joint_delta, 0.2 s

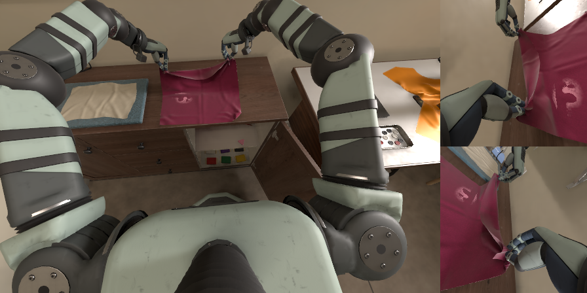R joints 113 12 48 46 23 -39 -78, 704 -98 929, 14 0 -99, 59 80 8, 0, tips 13 38 101, 19 47 104, 4 46 103, -9 36 47. L joints 115 20 49 52 34 -39 -83, 680 171 923, 4 5 -100, -67 75 1, 0, tips 13 -33 106, 22 -41 105, 7 -41 106, -8 -36 47. Torso joints 617. Camera 117 -5 1328, 42 -4 -91, -9 -100 0

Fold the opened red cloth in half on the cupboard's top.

R497492498496501482499500t501509496i499494498m501497499r500500500 L511494507520584488491500t501477490i494510496m497512493r500500500
